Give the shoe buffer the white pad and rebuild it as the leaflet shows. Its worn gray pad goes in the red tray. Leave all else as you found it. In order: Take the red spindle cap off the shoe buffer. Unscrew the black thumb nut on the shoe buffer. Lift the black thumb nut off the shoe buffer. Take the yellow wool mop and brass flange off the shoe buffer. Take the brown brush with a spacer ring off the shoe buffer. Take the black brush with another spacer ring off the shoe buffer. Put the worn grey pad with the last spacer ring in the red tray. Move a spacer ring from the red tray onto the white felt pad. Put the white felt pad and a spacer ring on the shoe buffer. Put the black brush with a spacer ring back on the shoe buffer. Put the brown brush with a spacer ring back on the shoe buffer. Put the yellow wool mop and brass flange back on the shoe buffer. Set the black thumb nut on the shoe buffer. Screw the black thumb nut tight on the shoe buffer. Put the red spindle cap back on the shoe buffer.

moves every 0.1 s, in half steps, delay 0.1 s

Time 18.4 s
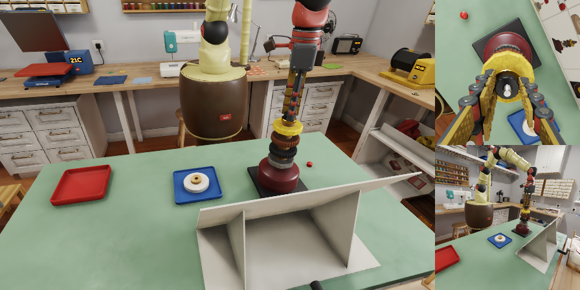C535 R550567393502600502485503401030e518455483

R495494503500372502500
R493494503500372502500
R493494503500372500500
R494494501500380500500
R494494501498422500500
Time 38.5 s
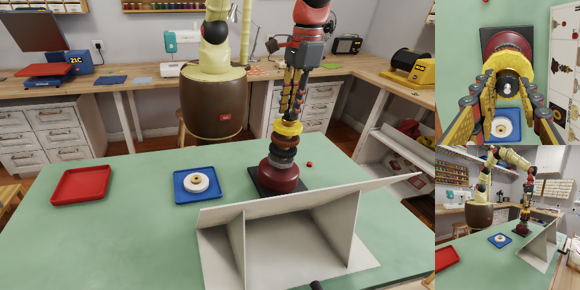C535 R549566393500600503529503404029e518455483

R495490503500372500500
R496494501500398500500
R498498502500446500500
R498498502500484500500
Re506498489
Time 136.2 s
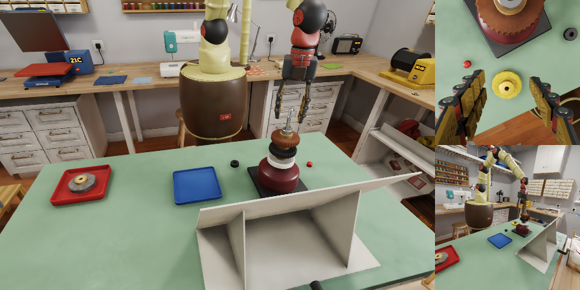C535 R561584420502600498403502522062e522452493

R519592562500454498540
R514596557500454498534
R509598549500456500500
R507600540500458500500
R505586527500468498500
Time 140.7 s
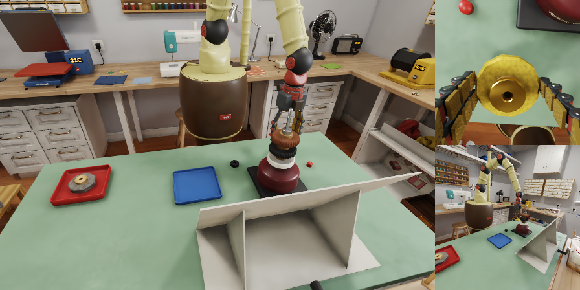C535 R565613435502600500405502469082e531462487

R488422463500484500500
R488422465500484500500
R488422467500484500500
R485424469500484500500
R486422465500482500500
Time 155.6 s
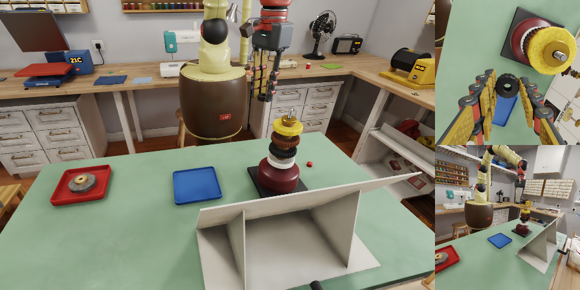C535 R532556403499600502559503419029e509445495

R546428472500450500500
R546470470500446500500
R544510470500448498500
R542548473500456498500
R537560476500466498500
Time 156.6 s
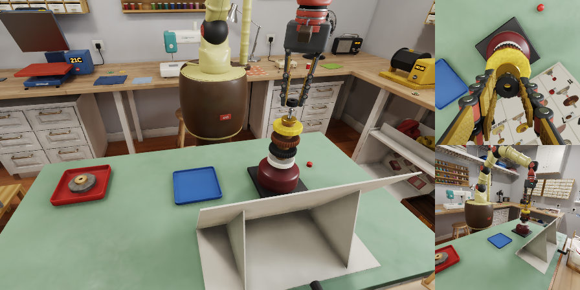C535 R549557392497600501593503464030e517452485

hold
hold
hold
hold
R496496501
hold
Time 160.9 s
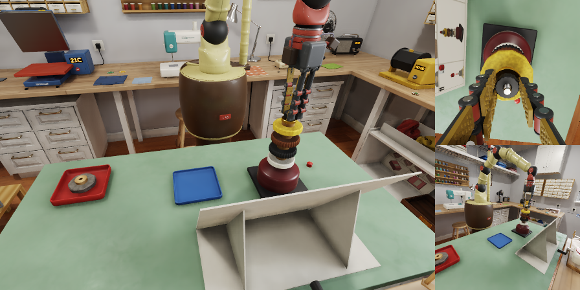C535 R552566391500600497475503597029e518455483

R499502504500622500500
R500500502500580500500
R500500502500534500500
hold
hold
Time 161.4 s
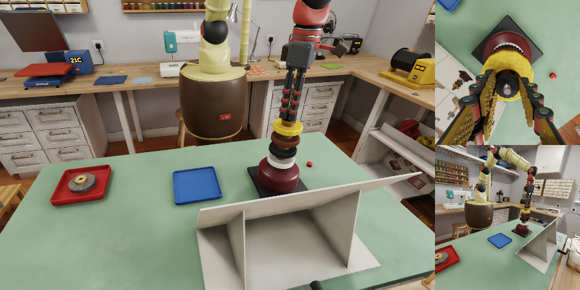C535 R551566390498600498552502586029e518455482

R500500502500500500515
R500500502500500500512
hold
hold
hold
hold
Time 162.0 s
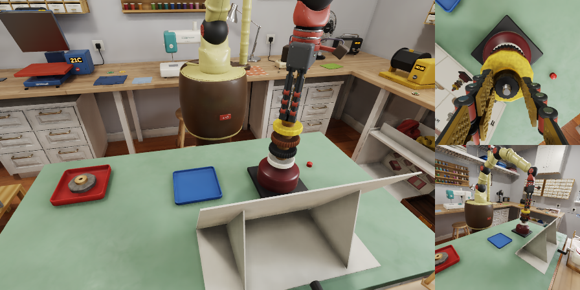C535 R551567390498600499552502585040e518455482

R495496503498492498500
R498496502498452498500
R498498502500406500500
R498498500500378502500
R498498502500372500500
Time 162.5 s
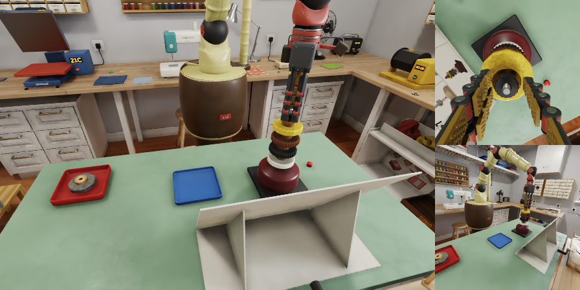C535 R552567391499600497523503597042e518455483

R498496502500372500500
R497496504500372500500
R498496502500372500500
R498496502500372500500
R498496502500372500500
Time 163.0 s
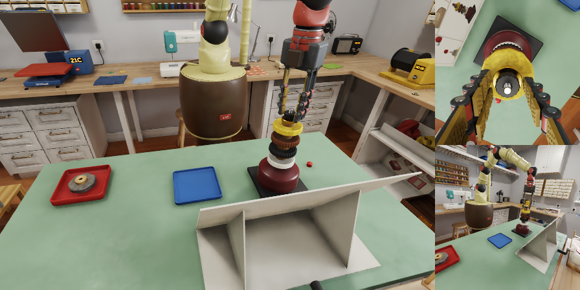C535 R553567393502600498423503564042e518455483

R498496502500372500500
R498496502500372500500
R496498501500372500500
R495498503500372500500
R496498501500372500500
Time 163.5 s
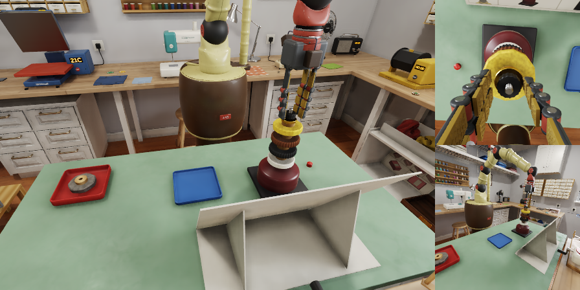C535 R551567394503600501409503459042e518455483

R498496502500372500500
R498496502500372500500
R498496502500372500500
R497496504500372500500
R497498504500372500500
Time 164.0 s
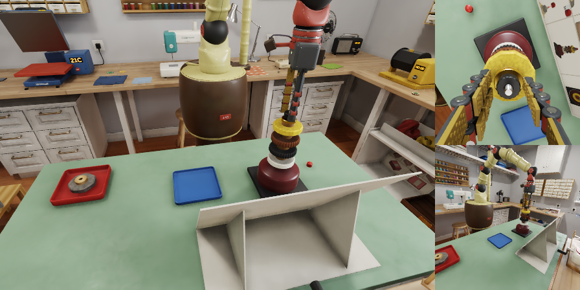C535 R549567394501600503496503400042e518455483

R498496502498372500500
R498496502498372500500
R498492502500380500460
R498494502500422500460
R498496500500468500460
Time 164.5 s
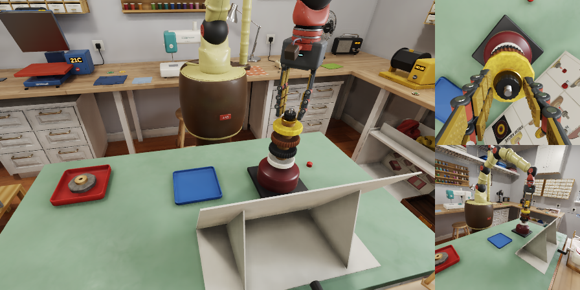C535 R549567392498600501587503451042e518455483

hold
hold
R497496504500500498460
hold
R498496502
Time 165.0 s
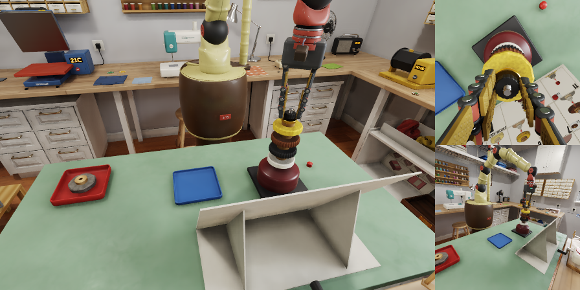C535 R549567392498600501593503464031e518455483

hold
R498496502500500500500
R498496502500508500500
R498496502500550500500
R496496501500596500500
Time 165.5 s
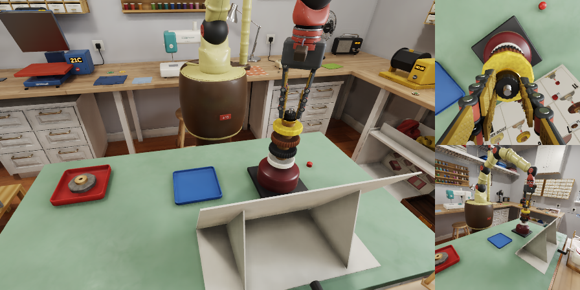C535 R549567392498600501593502463030e518455483

R495496503500622500500
R495496503500626500500
R495496503500628500500
R495496503500628500500
R495498505500628500500
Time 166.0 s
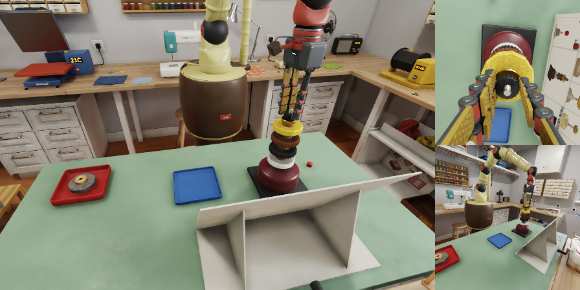C535 R549567393500600502522502402030e518455483

R495498505500628500500
R495498505500628500500
R495498505500628500500
R497498508500628500500
R497498508500630500500
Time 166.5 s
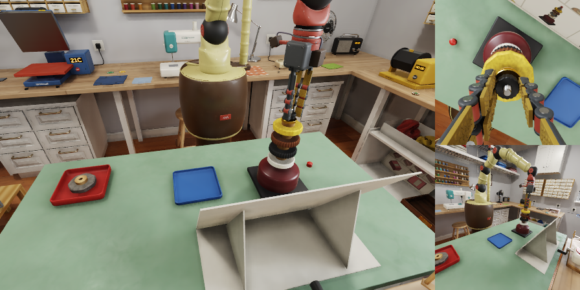C535 R551567394502600501422502437030e518455483

R497498508502628498500
R499498506502628498500
R499498508502628498500
R499498508500628498500
R501498506500628498500
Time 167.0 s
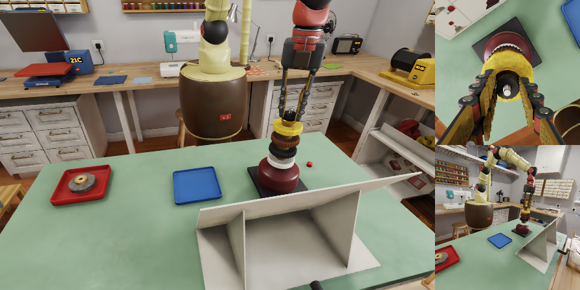C535 R552567392502600498409503542030e518455483

R501498506500628498500
R501498506500628498500
R501498504500628498500
R501498504500628498500
R502498502500620498500
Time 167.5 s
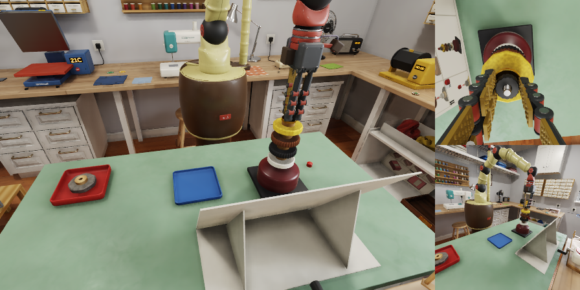C535 R551567391499600497497503600030e518455483

R502498502500580498500
hold
hold
hold
R502498502500500498515
R502498502500500498512
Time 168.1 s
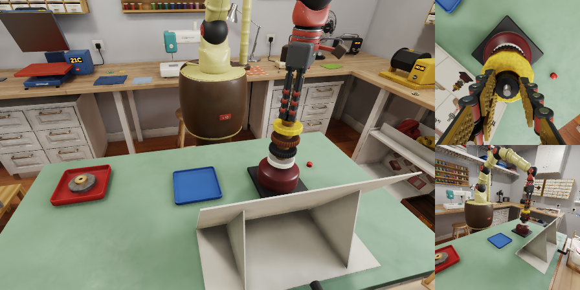C535 R551567391498600498552503585030e518455483

hold
hold
R500498502
hold
hold
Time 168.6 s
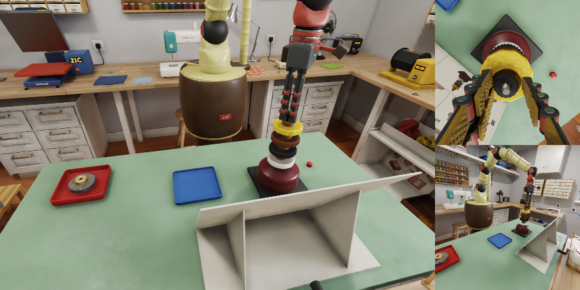C535 R551567391498600498553502585042e518455482

hold
R498496502498472500500
R498496502498426500500
R498496502500388500500
R498496502500374500500
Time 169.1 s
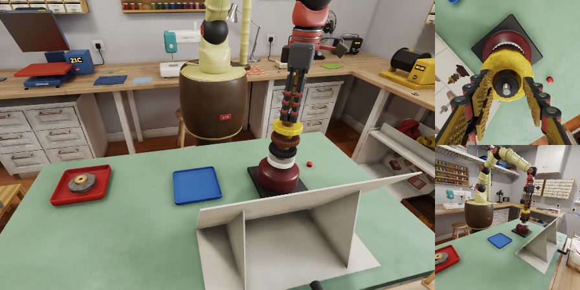C535 R551567391499600497533503594042e518455483

R498498502500372500500
R498498502500372500500
R498498502500372500500
R498496502500372500500
R498498502500372500500
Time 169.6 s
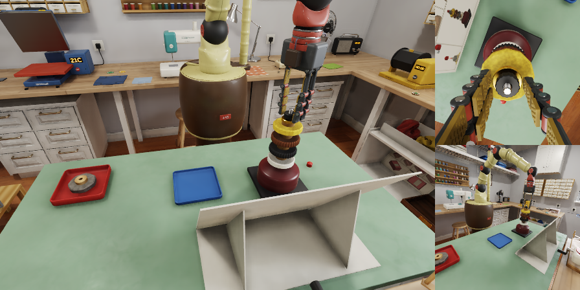C535 R553567392502600498431503572042e518455483

R498496502500372500500
R498496502500372500500
R497496504500372500500
R497496504500372500500
R495498503500372500500
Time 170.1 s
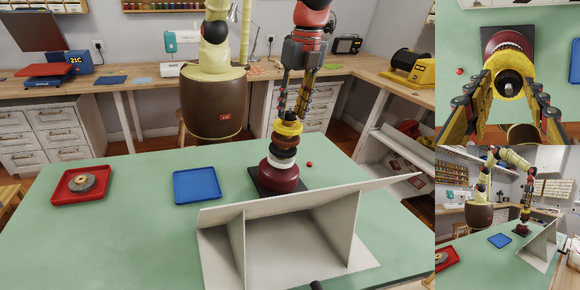C535 R552567394503600501405503469042e518455483

R496498501500372500500
R496498501500372500500
R498496502500372500500
R498496502500372500500
R498496502500372498500
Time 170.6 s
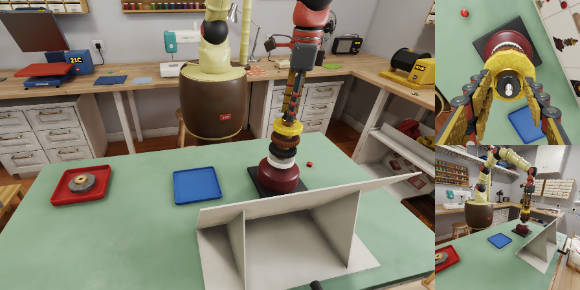C535 R550567394500600503485503401042e518455483

R498496502500372498500
R496496501500372500500
R496496501498372500500
R498496502498400500460
R497496504500446500460
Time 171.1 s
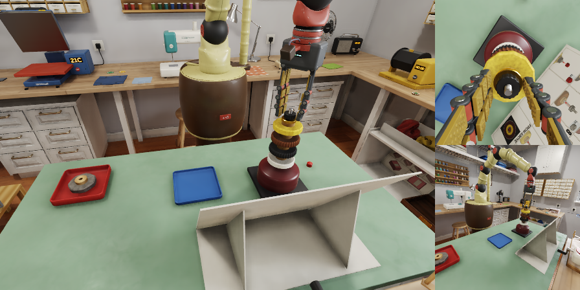C535 R549567392498600502582503443042e518455483

R497496504500484500460
Re505502485
hold
R498498502500500500464
hold
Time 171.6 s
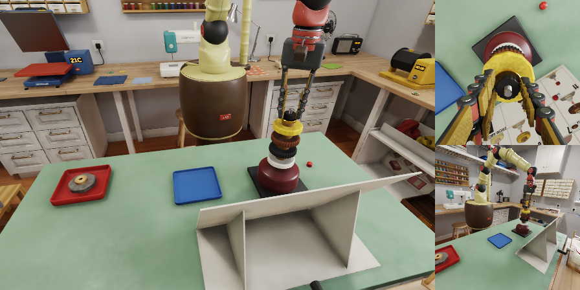C535 R549567392498600501593503464031e518454483

hold
hold
hold
R496496501500526500500
R496498501500574500500
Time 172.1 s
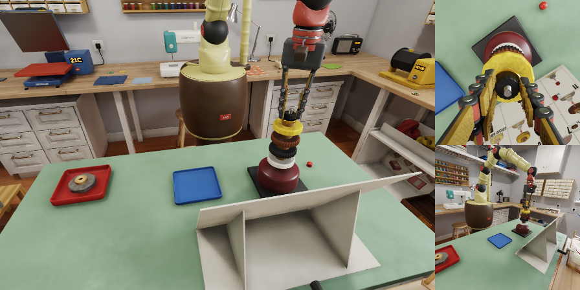C535 R549567392498600501593503464030e518454483

R496498501500612500500
R496498501500628500500
R496498501500630500500
R494498501500630500500
R493498503500630500500
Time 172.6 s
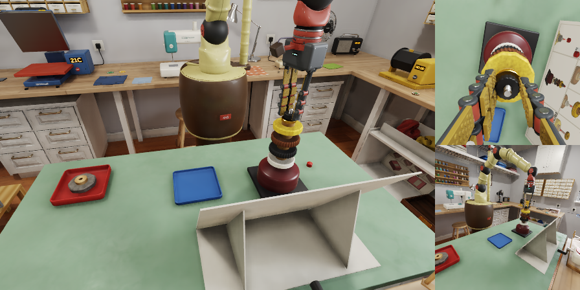C535 R549567393499600503533503406030e518455483

R493498503500630500500
R493498505500628500500
R495498505500628500500
R495498505500630500500
R495498505500630500500
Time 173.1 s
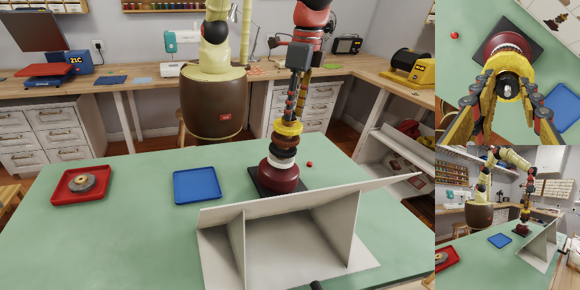C535 R551567393502600501430503428030e518455483

R497498506500630500500
R497498508500630500500
R499498506502630500500
R499498506502628498500
R501498506502628498500
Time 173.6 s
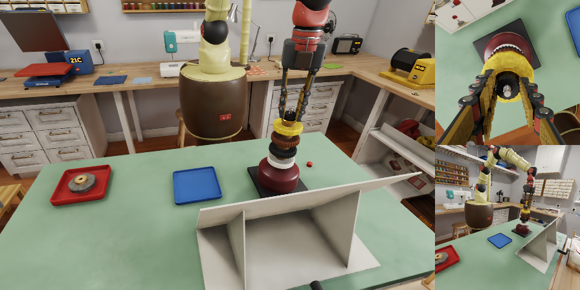C535 R552567392502600498405503532030e518455483

R501498506500630500500
R501498504500630500500
R501498504500630498500
R501498504500628498500
R504500503500628498500
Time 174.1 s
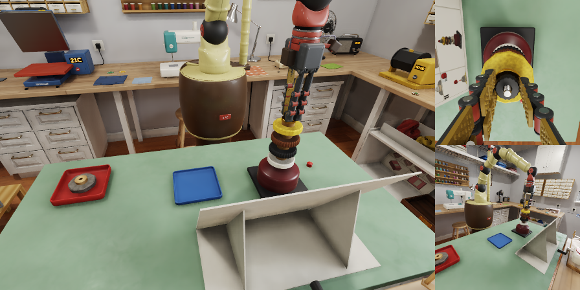C535 R551567391499600497486503599030e518455483

R504500503500602500500
R504500503500556500500
hold
hold
hold
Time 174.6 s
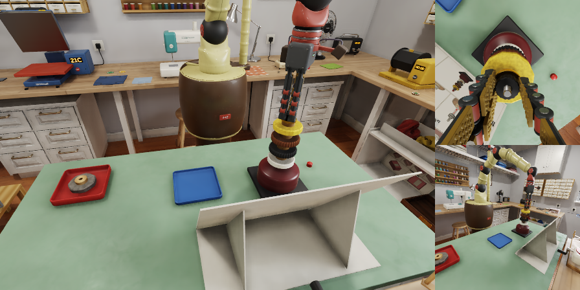C535 R551567391498600498552503585030e518455482

R502500500500500498515
R502500500500500498512
hold
hold
hold
hold
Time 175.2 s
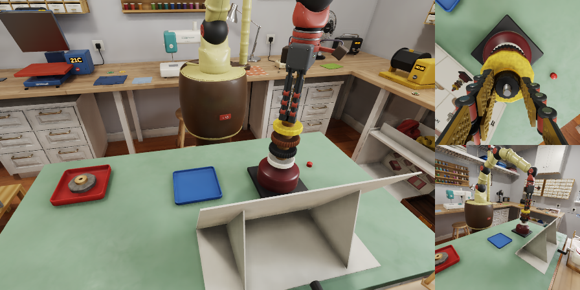C535 R551568390498600498552502585038e518455482

R497494504498474500500
R497494504498428500500
R498494502500388500500
R498496500500374500500
R498498500500372500500
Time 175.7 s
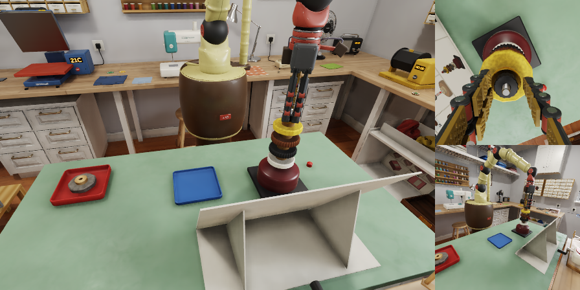C535 R552567391499600497512503599042e518455483

R498498502500372500500
R495496503500372500500
R495496503500372500500
R496496501500372500500
R498496502500372500500
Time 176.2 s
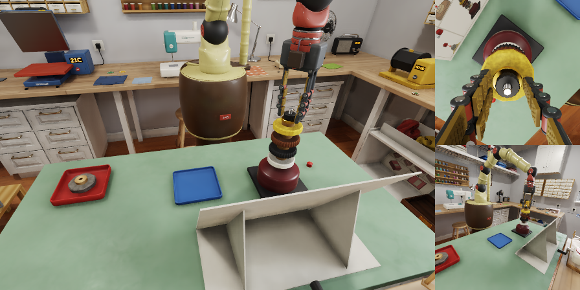C535 R552567393502600498416503555042e518455483

R498496502500372500500
R498498502500372500500
R498498502500372500500
R496498501500372500500
R496496501500372500500
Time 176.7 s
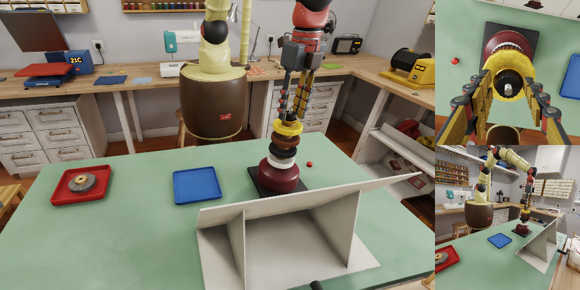C535 R551568394503600501414503449042e518455483

R498496502500372500500
R500496502500372500500
R497498504500372500500
R497498504500372500500
R498498502500372500500
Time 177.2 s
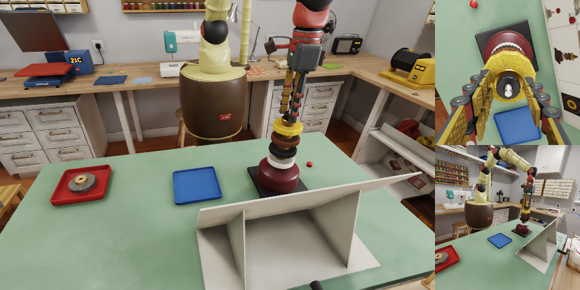C535 R549568393500600503508503400042e518455482

R498496502498372500500
R498496502500372500500
R496494501500400500460
R498496502500446500460
R498496502500484498460
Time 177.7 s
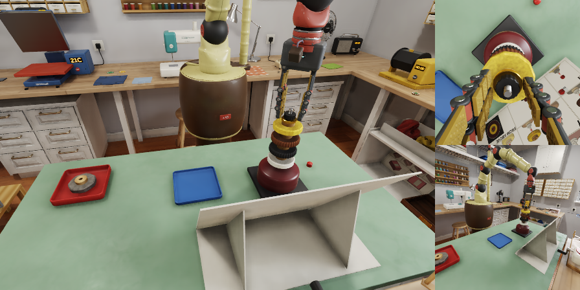C535 R549567392497600502591503458042e518455483

hold
R496496501
R496498501500500500462
hold
hold
